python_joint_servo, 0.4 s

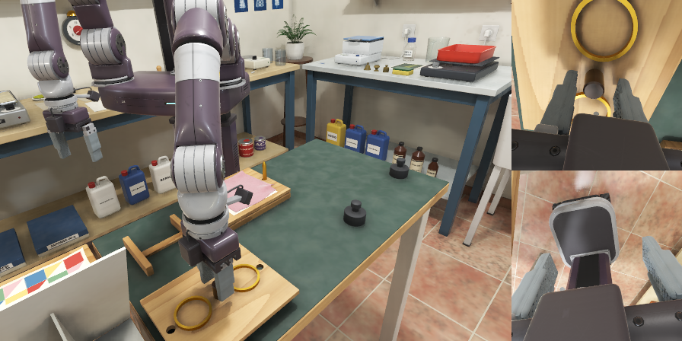R joints -14 9 38 116 0 17 14, 328 -121 160, 0 0 -100, 0 -100 0, 94. L joints 18 80 -17 73 0 44 -50, 561 354 65, 0 0 -100, -53 -85 0, 41. Torso joints 771. Base. Camera 904 550 490, -84 -28 -48, -29 96 -5
right.servo_j([-0.247, 0.156, 0.665, 2.033, 0.000, 0.288, 0.247])
right.gripper.move(0.094)
left.servo_j([0.318, 1.401, -0.298, 1.276, 0.000, 0.763, -0.880])
left.gripper.move(0.041)
torso.move(0.771)
base.move(0.000, 0.000, 0.000)

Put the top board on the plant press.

left.servo_j([0.319, 1.433, -0.287, 1.250, 0.001, 0.748, -0.881])
left.gripper.move(0.038)
